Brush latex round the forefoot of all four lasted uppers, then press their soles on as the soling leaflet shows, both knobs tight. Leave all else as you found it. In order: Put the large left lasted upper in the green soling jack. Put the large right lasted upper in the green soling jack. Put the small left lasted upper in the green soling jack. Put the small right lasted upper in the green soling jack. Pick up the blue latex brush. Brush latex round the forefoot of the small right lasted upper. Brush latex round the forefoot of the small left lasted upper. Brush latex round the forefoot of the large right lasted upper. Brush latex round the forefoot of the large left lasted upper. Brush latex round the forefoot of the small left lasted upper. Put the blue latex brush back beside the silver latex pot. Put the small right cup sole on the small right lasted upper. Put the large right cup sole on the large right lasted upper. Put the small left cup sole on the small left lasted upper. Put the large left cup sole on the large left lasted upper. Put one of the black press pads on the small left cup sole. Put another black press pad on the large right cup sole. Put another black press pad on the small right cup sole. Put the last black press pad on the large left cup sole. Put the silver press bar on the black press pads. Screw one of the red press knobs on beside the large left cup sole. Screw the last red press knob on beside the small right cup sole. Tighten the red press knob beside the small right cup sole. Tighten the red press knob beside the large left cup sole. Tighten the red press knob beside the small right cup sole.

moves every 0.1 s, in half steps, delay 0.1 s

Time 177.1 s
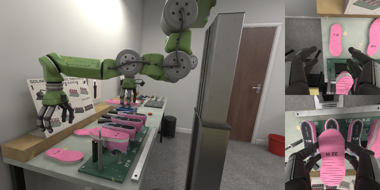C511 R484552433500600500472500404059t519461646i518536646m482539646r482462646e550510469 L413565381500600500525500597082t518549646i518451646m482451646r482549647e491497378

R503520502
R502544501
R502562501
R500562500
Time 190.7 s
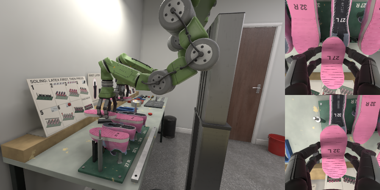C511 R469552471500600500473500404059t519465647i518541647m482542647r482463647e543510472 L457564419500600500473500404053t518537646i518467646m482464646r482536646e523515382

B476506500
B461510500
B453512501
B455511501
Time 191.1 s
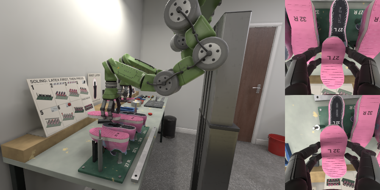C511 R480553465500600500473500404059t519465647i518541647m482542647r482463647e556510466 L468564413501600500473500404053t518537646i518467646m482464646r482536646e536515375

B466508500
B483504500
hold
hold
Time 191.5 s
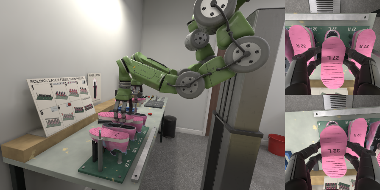C511 R492551458499600501473500404059t519465647i518541647m482542647r482463647e563510461 L480563406499600500474500404053t518537646i518467646m482464646r482536646e543515371

hold
hold
hold
hold
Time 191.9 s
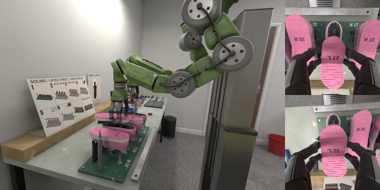C511 R488553460500600500473500404059t519465647i518541647m482542647r482463647e564510461 L476564408501600500474500404053t518537646i518467646m482464646r482536646e543515371

hold
hold
R491504504
hold
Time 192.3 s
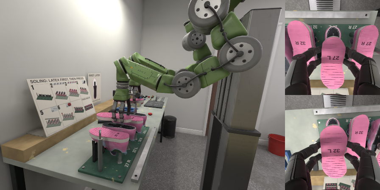C511 R489552460500600500473500404059t519465647i518541647m482542647r482463647e563510461 L477564408500600500474500404053t518537646i518467646m482464646r482536646e543515371

R499510502 L499508502
R500528500 L499524502
R498548499 L499530502
R497560501
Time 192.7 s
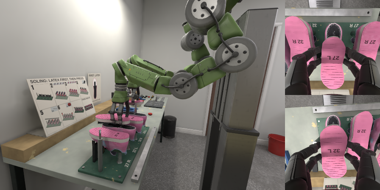C511 R488558460500600500473500404059t519465647i518541647m482542647r482463647e563513461 L476568408500600500474500404053t518537646i518467646m482464646r482536646e542516371

R497562501 L498504499
R499550502
R502532501
hold
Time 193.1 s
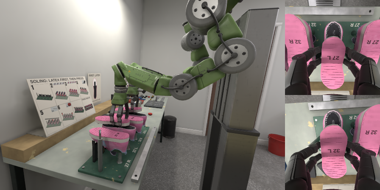C511 R488569460501600500473500404059t519465647i518541647m482542647r482463647e564518461 L476569408500600500474500404053t518537646i518467646m482464646r482536646e542517371

L504498500
hold
hold
hold
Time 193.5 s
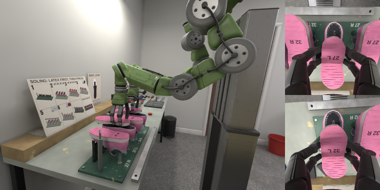C511 R488569460500600500473500404059t519465647i518541647m482542647r482463647e564518461 L476569408500600500474500404053t518537646i518467646m482464646r482536646e542517371

R531502490504502514500 L528504491
R558508482507504524500 L554510482500498500500
R559518485506504522500 L554522482
R534524492504502514500 L533528491
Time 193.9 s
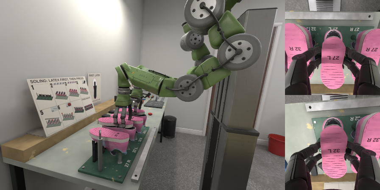C511 R495571458489599504471500404059t519465647i518541647m482542647r482463647e579521462 L483571406500600500474500403053t518537646i518467646m482464646r482536646e549517367

R513522498 L511522497
hold
L496502500
R498502499
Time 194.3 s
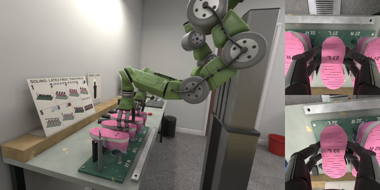C511 R497574458486599504471500404059t519465647i518541647m482542647r482463647e581522462 L485574405500600500474500403053t518537646i518467646m482464646r482536646e550518367

hold
hold
R500502500t500508499i500487499m500487499r500512498 L500502500t500491499i500512498m500513498r500488499
R500504500t500501500i500498500m500498500r500502500 Lt500499500i500502500m500502500r500498500
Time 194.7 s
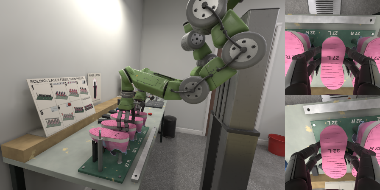C511 R497574458486599504471500404060t519465647i518541647m482542647r482462647e581522462 L485574405500600500474500403054t518537646i518467646m482464646r482536646e550519367

Rt500499500i500501500m500501500r500499500 L500502500t500501500i500499500m500499500r500501500
Rt500499500i500501500m500502500r500499500 Lt500501500i500499500m500499500r500501500
Rt500498500i500502500m500502500r500498500 L500502500t500502500i500498500m500498500r500502500
R500494500t500498500i500502500m500502500r500498500 L500496500t500502500i500498500m500498500r500502500
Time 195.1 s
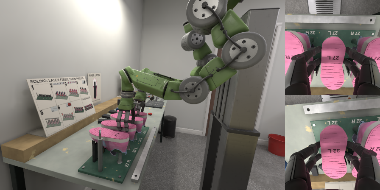C511 R497574458486599504471500404064t519463647i518543647m482545647r482460647e581522462 L485575405500600500474500403058t518539646i518465647m482462646r482538646e550519367

R500466500t500490500i500507500m500507500r500493500 L494472499t500507500i500489500m500492500r500507500
R497432501t500486500i500512500m500512500r500488500 L480446496500498500500t500512500i500485500m500488500r500512500
R483408511t500487500i500510500m500510500 L446440490500492500500t500511500i500485500m500488500r500512500
R458402527499500497500i500504500m500504500 L412448481500488500500
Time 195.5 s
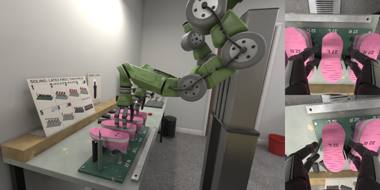C511 R495563458486599504471500404087t519450647i518553647m482555647r482450647e579519462 L479566405500600500477500403082t518550647i518452647m482451646r482549647e546515369

R421432548m500499500 L396456460500484500500
R398468569499500497500m500497500e388486508 L402458438500482500500
R410492596500500496500e400496520 L425460413499478502500
R446498618500498496500 L447460393499476502500
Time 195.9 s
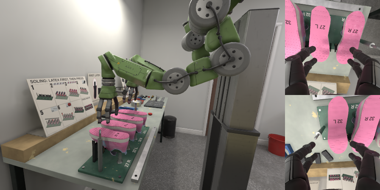C511 R478554472489599503471500404090t519447647i518553647m482553647r482448647e558515463 L460558393501600500489501401088t518552647i518448647m482448646r482552647e532511372

R498498632499498497500 L452476389499474502500
R538500633499498497500 L442496394499474502500
R561514630500500496500 L427520405497474501500
R566532624500500496500 L415534414497476501500
